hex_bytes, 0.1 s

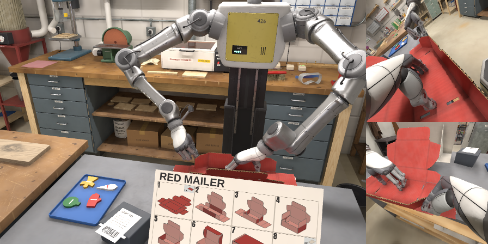R 54 678 1071, 58 81 0, -15 10 -98, 0, tips 17 43 135, 18 55 135, 7 47 78, -11 44 69. L 234 711 978, -1 100 0, 99 1 -13, 86, tips 10 1 133, 25 -101 136, 5 -101 134, -12 -102 131. Base. Camera 1568, 0 43 90, 100 1 0

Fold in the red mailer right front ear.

87C876842800800800FFF7FB7918277EC87282C8008007EC8007FC7F1800800800800800800325800800800800800800800800800800800800800800800
